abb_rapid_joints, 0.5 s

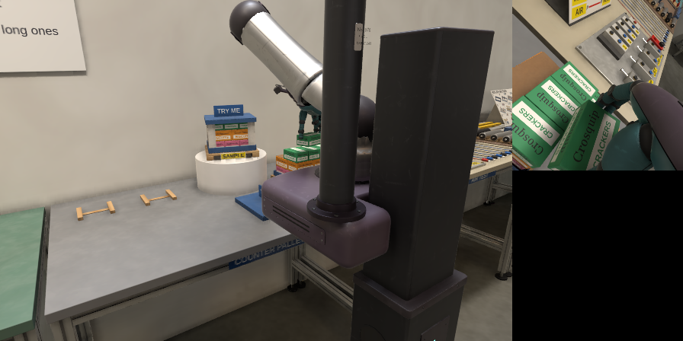R joints -15 52 -61 90 24 36 39, 545 -302 1045, -1 1 -100, 19 -98 -1, 82, tips 15 -3 125, 24 94 126, 6 94 125, -10 42 56, -22 41 51. Torso joints 758. Base. Camera -393 491 1275, 83 -48 -29, -51 -86 -3
MoveAbsJ [-14.9,52.0,-60.6,89.7,24.0,36.0,39.0], vmax, fine, tool0;
g_MoveTo 82.0;
Set_thumb [14.9,-3.3,124.6];
Set_index [23.5,93.6,125.5];
Set_middle [6.5,93.9,125.2];
Set_ring [-10.4,42.2,56.2];
Set_little [-21.8,41.4,51.2];
Set_torso [758.0];
Set_base [0.0,0.0,0.0];

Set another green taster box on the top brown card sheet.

MoveAbsJ [1.9,68.7,-60.1,51.8,25.6,56.6,53.6], vmax, fine, tool0;
g_MoveTo 67.3;
Set_thumb [15.1,8.4,125.7];
Set_index [24.5,86.6,125.5];
Set_middle [5.5,86.9,125.2];
Set_ring [-10.7,42.4,55.9];
Set_little [-21.3,41.5,51.0];
Set_base [0.0,-0.1,0.0];
